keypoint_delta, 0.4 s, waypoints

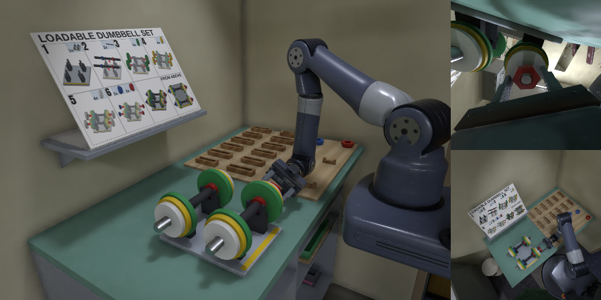R 114 432 767, -57 0 -82, 70 54 -48, 61. Base. Camera 517, -1 37 93, 100 3 0

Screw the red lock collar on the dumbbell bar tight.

R500499502547464467456538531 B500500500
